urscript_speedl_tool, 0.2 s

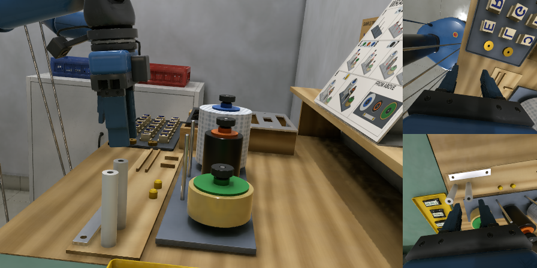R -105 145 552, 13 99 0, 3 0 100, 40. L -213 219 982, -1 100 1, 100 1 3, 52. Base. Camera 303, 2 24 97, 100 -8 0

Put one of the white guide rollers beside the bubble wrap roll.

speedl(in_tool([0.012, -0.009, 0.042, 0.02, -0.03, 0.15]), a=5) # right
rq_move(146) # right
speedl(in_tool([0.000, 0.000, 0.000, 0.00, 0.00, 0.00]), a=5) # left
rq_move(114) # left
set_base([0.000, 0.000, 0.00])
